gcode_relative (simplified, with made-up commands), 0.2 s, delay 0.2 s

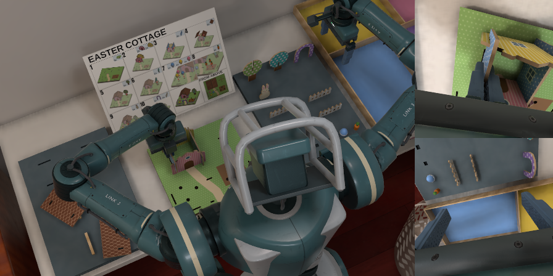R 450 -420 246, 0 0 -100, 100 0 0, 110. L 420 132 77, -1 0 -100, 0 -100 0, 3. Base. Camera -360 291 1614, 45 -16 -88, -41 -91 -4

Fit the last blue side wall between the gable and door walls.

T2 G91 G1 X-0.4 Y-2.1 Z-11.3 A0.0 B0.0 C0.0 S0.2
